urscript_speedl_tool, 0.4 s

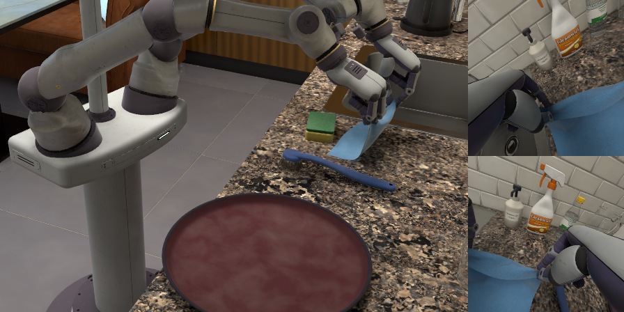R 312 583 1149, 26 96 14, 76 -12 -64, 0, tips 17 41 138, 23 54 138, 6 33 83, -11 28 71. L 393 602 1290, -6 100 -8, -94 -3 34, 0, tips 18 -45 135, 23 -60 136, 5 -32 80, -11 -28 71. Camera 694, 2 51 86, 100 -4 0

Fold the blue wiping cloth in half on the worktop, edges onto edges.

speedl(in_tool([-0.015, 0.060, 0.099, -0.08, 0.01, 0.00]), a=5) # right
rq_move(255) # right
set_thumb([0.000, -0.015, 0.005]) # right
set_index([0.002, 0.012, 0.007]) # right
set_middle([0.000, 0.000, 0.000]) # right
set_ring([0.000, 0.000, 0.000]) # right
speedl(in_tool([0.005, -0.075, 0.091, 0.00, 0.00, 0.00]), a=5) # left
rq_move(255) # left
set_thumb([0.000, 0.000, 0.000]) # left
set_index([0.000, 0.000, 0.000]) # left
set_middle([0.000, 0.000, 0.000]) # left
set_ring([0.000, 0.000, 0.000]) # left
